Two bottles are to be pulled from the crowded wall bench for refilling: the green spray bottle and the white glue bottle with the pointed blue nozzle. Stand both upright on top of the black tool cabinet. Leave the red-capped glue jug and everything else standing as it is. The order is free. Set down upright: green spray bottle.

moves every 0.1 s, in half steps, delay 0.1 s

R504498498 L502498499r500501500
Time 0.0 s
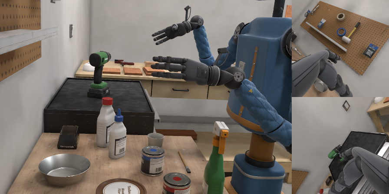C514 R526517653453518413424543550096t517487622i529606624m506607625r482607621e604567690 L519535494412512547548526584096t517513622i529394624m506393625r482393621e632588485

L496500500499500498500t500495502i499506501m500506500r501506500
L487506501499498492500t500489502i499511501m500512500r501512500
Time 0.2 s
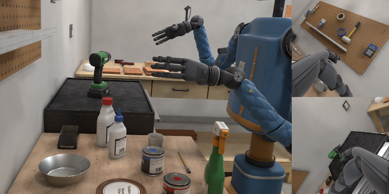C514 R526517653453518413424543550096t517487622i529606624m506607625r482607621e604567690 L519535494412512547548526584096t517513622i529394624m506393625r482394621e632588485

R502496499 L479512502498496486500i499511501m500512500r501512500
L473514503497496482500i500505500m500505500r500505500
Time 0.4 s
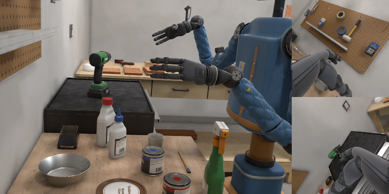C514 R526517653453518413425543550096t517487622i529606624m506607625r482607621e604567690 L517537494412516546548525584087t517505624i528403625m506401625r483402621e630587485

L469516505494494476500t500497500i500504500m500505500r500504500
L467518503494492470500t500497500m500503500
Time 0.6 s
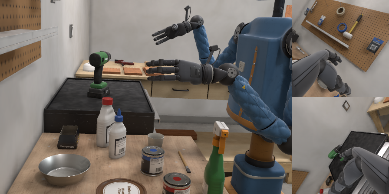C514 R526516654453518413425543550096t517487622i529606624m506607625r482607621e604567690 L514539495413523544549523584080t517502624i528406625m506405625r483405621e626587485

L467520505495492467500
L469520505492492466500t500497500i500502500
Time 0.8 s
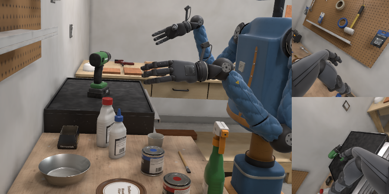C514 R526516653453518413425543550096t517487622i529606624m506607625r482607621e603567690 L510542495415534540548518586076t517500624i528408625m506407625r483407621e620585485

L474520505492492466500t500491501i500506501m500503500e436476499
L476520504494492466500t500501500i500501500m500501500e439474500
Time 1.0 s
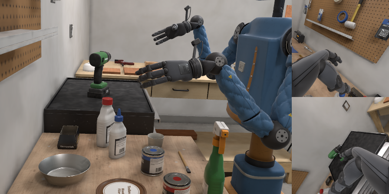C514 R526516654453518413425543550096t517487622i529606624m506607625r482607621e603567690 L506545496419546537548515587074t517498624i528409625m506408625r483407621e612583486

L476522504494492466500t500501499i500498500
L476524506492492466500m500499500
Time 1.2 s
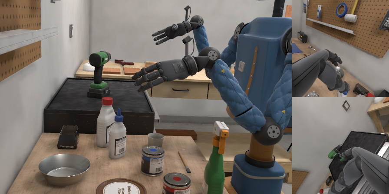C514 R526516654453518413425543550096t517487622i529606624m506607625r482607621e604567690 L503548496425557533547510588069t517496624i527411625m506409625r483407621e606581486

L478528505493492468500m500499500
L480530504495492467500t500501500
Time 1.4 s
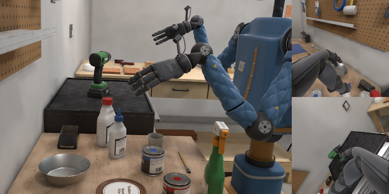C514 R526517654453518413425543550096t517487622i529606624m506607625r482607621e604567690 L501552496432567529545507589073t517498623i528408625m506409625r483407621e599578487

L483532505494494470500
L485532504493494475500
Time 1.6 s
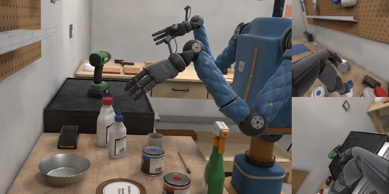C514 R526517654453518413425543550096t517487622i529606624m506607625r482607621e604567690 L498556497440576526543503590074t517498623i528408625m506408625r483407621e594575489

L490530502496496480500
L494524501498498486500
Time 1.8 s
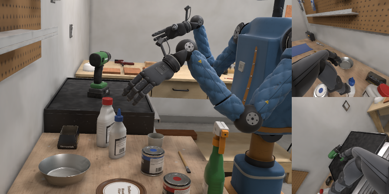C514 R526517654453518413425543550096t517487622i529606624m506607625r482607621e604567690 L497560498447582523541501591074t517499624i528408625m506408625r483407621e591573491

L498516501499498492500
L500504500
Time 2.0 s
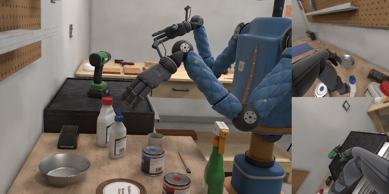C514 R526517654453518413425543550096t517487622i529606624m506607625r482607621e604567690 L496563498451584522541500591074t517499624i528408625m506408625r483407621e589572491

hold
L501498497500500500500
hold
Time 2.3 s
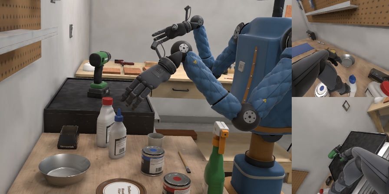C514 R526516654453518413424543550096t517487622i529606624m506607625r482607621e604567690 L496563498451585521540500591074t517499624i528408625m506408625r483407621e589572492

hold
L504496498
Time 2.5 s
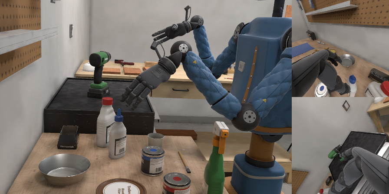C514 R526517654453518413424543550096t517487622i529606624m506607625r482607621e604567690 L496563498452585521540500591074t517499624i528408625m506408625r483407621e589572492

L502498499t500497500i500502500m500503500r500503500e499496492
L496510502t500495500i500504500m500505500r500505500e500496485
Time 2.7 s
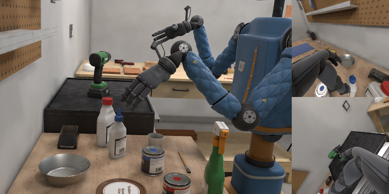C514 R526517654453518413424543550096t517487622i529606624m506607625r482607621e604567690 L496563498451585521540500591074t517499624i528408625m506408625r483407621e589572492

L491522504t500495500m500505500e501498487
L483534507t500495500i500504500m500504500r500505500e501500493
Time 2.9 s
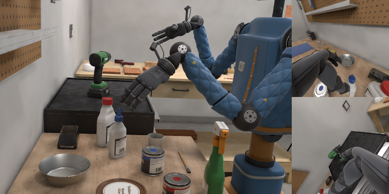C514 R526517654453518413424543550096t517487622i529606624m506607625r482607621e604567690 L495565498451585521540500591068t517496624i527411625m506412625r484411621e589571490

L478544509t500499500i500499500m500501500e501502502
L474550511t500492500i500504500m500502500e500504511
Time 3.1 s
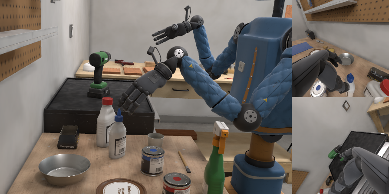C514 R526516654453518413424543550096t517487622i529606624m506607625r482607621e603567690 L493568499451585521540500591065t517494624i527412625m506413625r484413621e589571489

L474550511t500499500i500502500m500501500e499502513
L478540509t500495500i500503500m500502500e496496502
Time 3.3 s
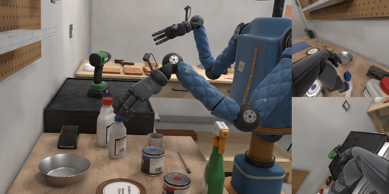C514 R526516654453518413425543550096t517487622i529606624m506607625r482607621e603567690 L489575501452585521540500591060t517490624i527413625m506414625r484415621e589572490

L483530507t500502500m500501500e493492490
L489522505e493494494
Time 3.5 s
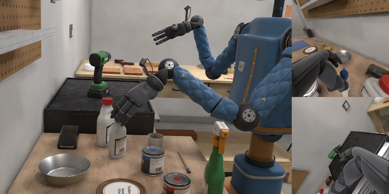C514 R526517654453518413424543550096t517487622i529606624m506607625r482607621e604567690 L487580502452585521540500591058t517489624i527415625m506415625r484415621e589571491

L493518503
L496508502
